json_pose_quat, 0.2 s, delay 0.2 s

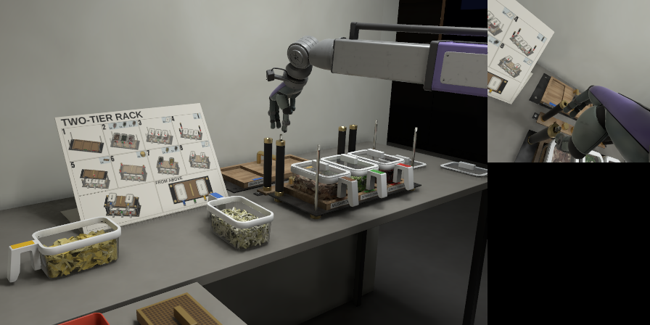R 698 437 1021, -1 -3 -100, 99 15 -2, 40, tips 15 20 122, 24 75 123, 6 75 123, -8 31 78, -18 32 70. Base. Camera -539 804 1274, 94 -20 -27, -21 -98 0
{"arm": {"position": [0.698, 0.437, 1.021], "rotation": [0.004, 0.650, 0.760, -0.015], "gripper": 0.040, "thumb": [0.015, 0.020, 0.122], "index": [0.024, 0.075, 0.123], "middle": [0.006, 0.075, 0.123], "ring": [-0.008, 0.031, 0.078], "little": [-0.018, 0.032, 0.070]}, "base": [0.000, 0.000, 0.000]}

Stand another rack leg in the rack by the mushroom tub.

{"arm": {"position": [0.764, 0.449, 1.009], "rotation": [0.002, 0.598, 0.801, -0.001], "little": [-0.018, 0.032, 0.071]}}
